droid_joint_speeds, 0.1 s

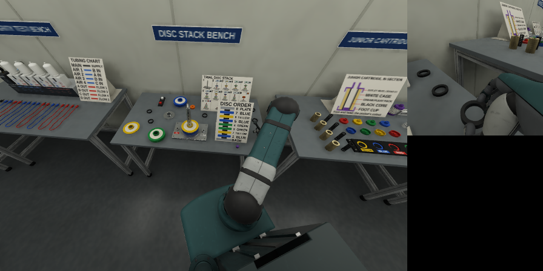R joints 50 60 99 -30 52, 504 -479 55, 62 0 -79, 1 -100 0, 26, tips 16 19 106, 16 76 108, 6 44 66. Torso joints 685. Base. Camera 11 147 850, 58 -21 -79, -34 -94 0

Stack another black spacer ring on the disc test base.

[-0.01, -0.41, 0.40, 0.01, 0.01, 0.89, 0.000, 0.000, 0.000, 0.000, 0.000, 0.000, 0.000, 0.000, 0.000, 0.000, 0.000, 0.000, 0.00]
